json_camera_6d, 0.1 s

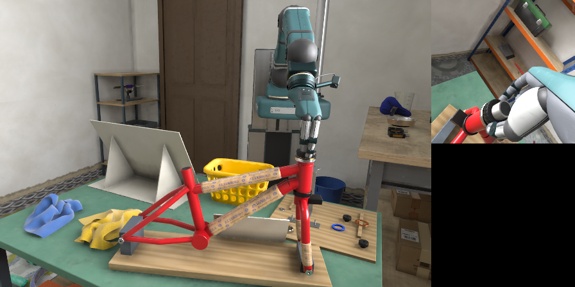R 202 14 690, -1 97 26, -15 25 -96, 24, tips 13 19 124, 17 71 125, 6 45 71. Base. Camera 1234, 2 -97 -26
{"arm": {"position": [0.202, 0.014, 0.690], "rotation": [0.989, 0.052, -0.140, -0.148, 0.253, -0.956], "gripper": 0.024, "thumb": [0.013, 0.019, 0.124], "index": [0.017, 0.071, 0.125], "middle": [0.006, 0.045, 0.071]}, "base": [0.000, 0.000, 0.000]}

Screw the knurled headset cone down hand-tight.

{"arm": {"position": [0.202, 0.013, 0.691], "rotation": [0.989, 0.052, -0.140, -0.149, 0.254, -0.956], "gripper": 0.009, "thumb": [0.018, 0.019, 0.124], "index": [0.014, 0.073, 0.125], "middle": [0.006, 0.045, 0.070]}, "base": [0.000, 0.000, 0.000]}
